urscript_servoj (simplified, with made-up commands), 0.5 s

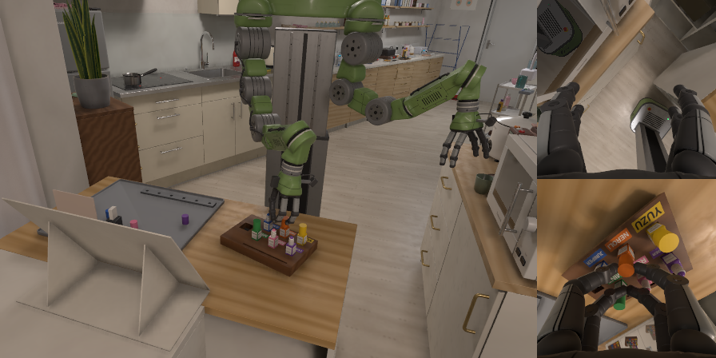R joints -20 19 24 67 117 139 120, 564 -64 98, 7 -15 -99, 91 41 0, 17, tips 18 -17 146, 18 16 146, -18 5 144, -18 -6 144. L joints 45 -15 79 64 70 -159 141, 391 510 253, 15 15 -98, 46 -89 -6, 126, tips 18 74 147, 18 -74 147, -18 -74 147, -18 74 147. Torso joints 812. Base. Camera 1491 -75 672, -90 -3 -43, -5 100 4
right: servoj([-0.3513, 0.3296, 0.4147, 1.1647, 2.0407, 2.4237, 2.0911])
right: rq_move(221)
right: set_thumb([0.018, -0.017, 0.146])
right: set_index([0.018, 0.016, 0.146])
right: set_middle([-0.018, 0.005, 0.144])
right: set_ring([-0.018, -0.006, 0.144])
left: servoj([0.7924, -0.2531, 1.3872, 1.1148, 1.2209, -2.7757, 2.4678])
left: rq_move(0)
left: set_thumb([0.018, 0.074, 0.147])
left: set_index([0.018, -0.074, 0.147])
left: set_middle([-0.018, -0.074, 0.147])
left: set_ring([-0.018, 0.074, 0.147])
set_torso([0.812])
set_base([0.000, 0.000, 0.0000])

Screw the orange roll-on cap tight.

right: servoj([-0.3361, 0.4396, 0.3190, 1.1222, 1.8986, 2.6589, 2.7696])
right: rq_move(251)
right: set_thumb([0.018, -0.005, 0.141])
right: set_index([0.018, 0.000, 0.139])
right: set_middle([-0.018, -0.007, 0.138])
right: set_ring([-0.018, 0.007, 0.138])
left: servoj([0.7926, -0.2545, 1.3888, 1.1148, 1.2216, -2.7763, 2.4682])
set_base([0.000, 0.000, 0.0002])
